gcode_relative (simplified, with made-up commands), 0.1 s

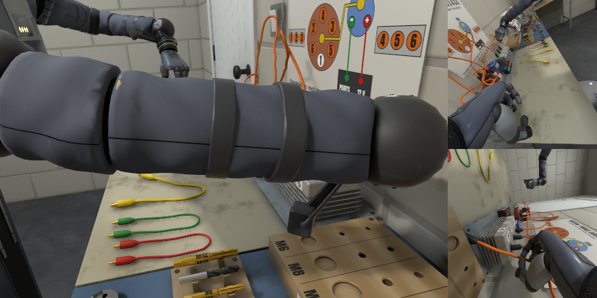R 634 -360 122, 65 38 -66, -24 92 30, 0, tips 18 37 106, 19 52 108, 6 44 67, -10 40 60, -21 39 54. L 394 242 142, -17 -6 -98, -34 94 0, 15, tips 17 -26 106, 17 -69 107, 6 -43 74, -10 -40 66, -21 -39 60. Base. Camera 372 -721 321, 18 91 -37, 98 -21 -6

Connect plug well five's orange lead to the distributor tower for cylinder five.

T1 G91 G1 X-13.2 Y0.7 Z7.8 A-2.4 B-0.2 C-1.3 S0.2
T1 M100 (middle) 0.0 0.0 -0.9
T1 M100 (ring) 0.1 0.9 -1.7
T1 M100 (little) -0.3 1.0 -0.7
T2 G91 G1 X0.0 Y0.0 Z0.0 A0.0 B0.0 C0.0 S15.2
